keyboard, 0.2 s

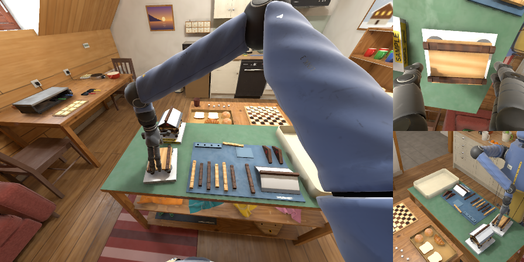R -216 552 460, 0 100 0, 8 0 -100, 152, tips 0 -92 177, 15 90 178, -15 90 178. Base. Camera 1479, -1 65 76, 100 2 0

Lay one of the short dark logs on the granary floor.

> r17 s1
